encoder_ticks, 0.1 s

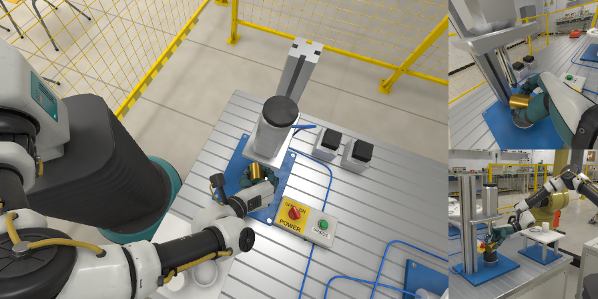R joints -33 125 91 -114 -22 -76, 557 -336 114, 34 69 -64, 93 -35 12, 31, tips 13 23 124, 23 67 125, 5 70 125, -10 42 56, -22 42 51. Torso joints 271. Camera 399 -504 716, 14 40 -90, 94 -34 0
1670,3472,3087,751,1796,1184,31,13,23,124,23,67,125,5,70,125,-10,42,56,-22,42,51,271

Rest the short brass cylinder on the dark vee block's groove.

1651,3483,3086,817,1787,1127,16,18,62,108,21,48,118,5,51,118,-10,43,56,-21,41,52,271
